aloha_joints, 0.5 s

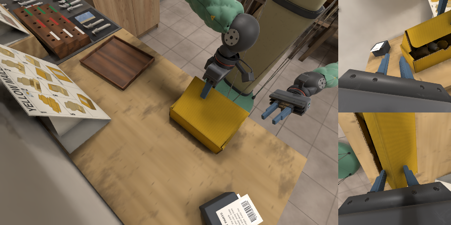R joints 73 19 -102 103 56 -75 -6, 671 102 151, 22 3 -98, 97 12 22, 47. L joints -27 25 -6 123 -34 -19 20, 571 309 132, 99 -5 -16, -13 -83 -54, 28. Torso joints 890. Base. Camera 1007 244 612, -33 -32 -89, -76 65 5
[-0.465, 0.428, -0.111, 2.155, -0.600, -0.334, 0.355, 0.26, 1.274, 0.340, -1.779, 1.806, 0.986, -1.314, -0.109, 0.43, 0.890, 0.000, 0.000, 0.000]

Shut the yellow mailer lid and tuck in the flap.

[-0.444, 0.676, -0.147, 2.125, -0.625, -0.315, 0.244, 0.26, 1.228, 0.347, -1.878, 1.894, 0.506, -1.318, 0.127, 0.36, 0.890, 0.000, 0.000, 0.000]
